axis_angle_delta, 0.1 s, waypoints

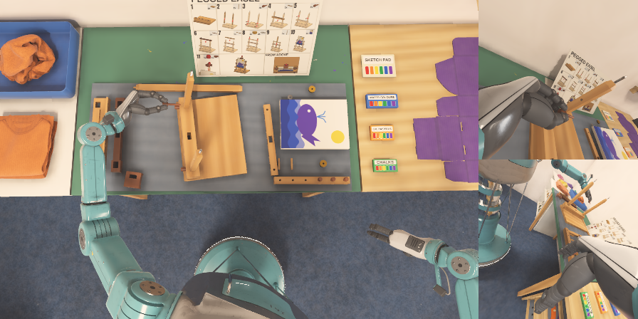R 410 -321 140, 0 0 -100, 16 99 0, 96, tips 15 -12 123, 21 106 124, 4 106 125. L 539 465 205, 39 -88 -27, -86 -46 25, 4, tips 16 -36 124, 24 -54 125, 6 -58 125. Base. Camera 306 129 1154, 16 6 -98, 37 -93 0

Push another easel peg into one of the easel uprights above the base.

right position: 0.0 0.0 0.0
left position: 0.4 1.8 -2.3; rotation: -0.57 0.64 0.52 5.7; gripper: 0.0; thumb: 0.1 -0.8 -0.3; index: -0.1 0.4 -0.2; middle: 0.0 0.5 -0.2
base: 0.0 0.0 0.0
